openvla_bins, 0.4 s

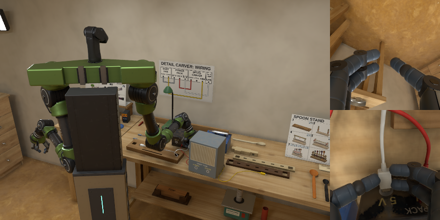R 174 268 2149, -2 86 50, -92 -21 33, 12, tips 0 -15 128, 12 14 130, -12 14 130. L -793 262 1936, -4 73 68, -99 7 -13, 15, tips 0 17 145, 12 -16 146, -12 -16 146. Base. Camera 2030, 0 -91 -42

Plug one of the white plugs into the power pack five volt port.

129 126 132 128 128 128 0 128 128 128 128 128 128 128 128 128 128 128 128 128 128 128 32 128 128 128 128 128 128 128 128 128 128 128 128
